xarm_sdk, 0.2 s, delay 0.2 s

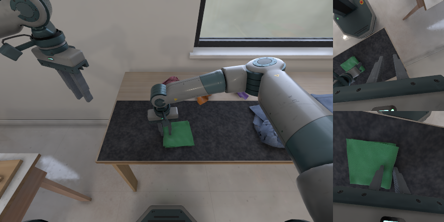R 519 4 17, 0 -9 -100, -5 99 -9, 30. L 491 291 296, 0 0 -100, 34 94 0, 30. Base. Head 0 49. Camera 134 2 629, 66 0 -75, 0 -100 0
right.set_servo_cartesian([518.6, 4.2, 16.6, -175.1, -0.1, -176.9])
right.set_gripper_position(198)
left.set_servo_cartesian([490.9, 291.0, 296.3, 179.9, -0.2, 160.2])
left.set_gripper_position(199)
base.move(0.0, 0.0, 0.0)
head.move(0.0, 48.8)

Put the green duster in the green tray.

right.set_servo_cartesian([518.6, -10.6, 17.5, -175.0, -0.1, -176.9])
right.set_gripper_position(130)
left.set_servo_cartesian([490.8, 290.6, 296.5, 179.9, -0.2, 160.2])
